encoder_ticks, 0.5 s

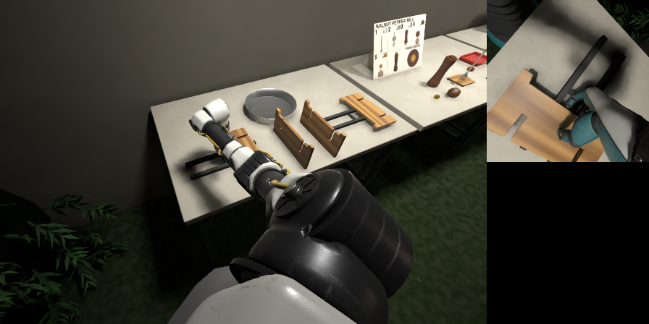R joints 32 30 54 18 -91 -76, 411 -555 31, -36 -60 -72, 37 62 -70, 32, tips 15 23 125, 24 71 125, 6 70 125, -10 40 66, -21 39 60. Torso joints 455. Base. Head -55 50. Camera 36 -68 702, 37 -52 -77, -82 -57 0
2411,2390,2659,2255,1013,1180,32,15,23,125,24,71,125,6,70,125,-10,40,66,-21,39,60,455,0,0,2048,1421,2618

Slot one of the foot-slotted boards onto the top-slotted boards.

2407,2396,2662,2259,1013,1178,32,15,23,125,23,69,125,6,70,126,-10,40,66,-21,39,60,455,0,0,2048,1422,2618
